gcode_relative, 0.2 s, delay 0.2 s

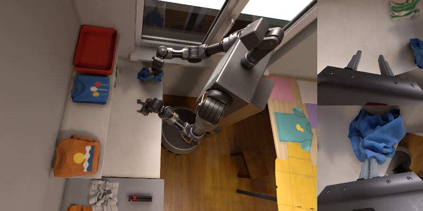R 495 -21 132, 8 2 -100, -56 -83 -6, 4. L 410 285 220, 47 4 -88, 8 -100 0, 50. Base. Camera 235 658 1434, 6 -35 -93, -84 -52 14

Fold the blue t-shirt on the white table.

T1 G91 G1 X24.1 Y13.1 Z32.2 A-2.2 B-4.1 C5.8 S6.1
